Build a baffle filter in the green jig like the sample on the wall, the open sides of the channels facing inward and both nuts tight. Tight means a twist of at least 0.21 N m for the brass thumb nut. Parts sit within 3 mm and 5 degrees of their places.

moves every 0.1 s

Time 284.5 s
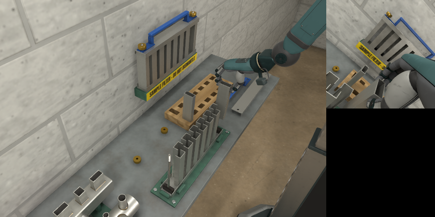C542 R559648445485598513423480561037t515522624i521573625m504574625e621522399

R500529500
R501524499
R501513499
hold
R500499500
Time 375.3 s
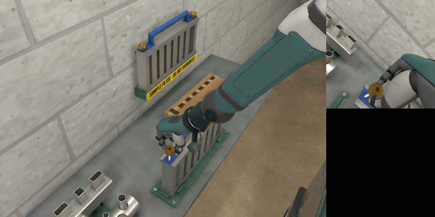C542 R509651378501600500418501558012t515528624i516565625m506545563e576525334

R501508504
hold
R501500500
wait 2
R500502500
R500505500500499499500
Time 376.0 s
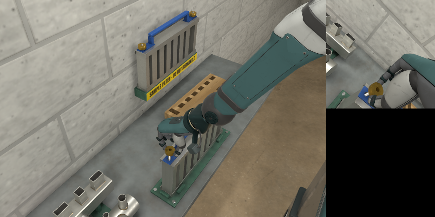C542 R510652378500600500419500559012t515528624i516565625m506545563e575527336

R500506500
R500505500
R500505500
R500506500
R500506500
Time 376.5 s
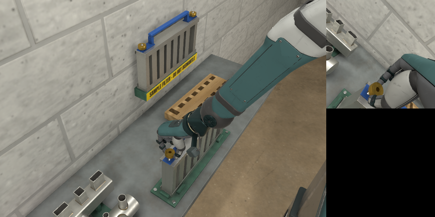C542 R510656378501600500418501558012t515528624i515566625m506545563e573528337

R500505500
R500505500
R500505500
R500504500
R501502500
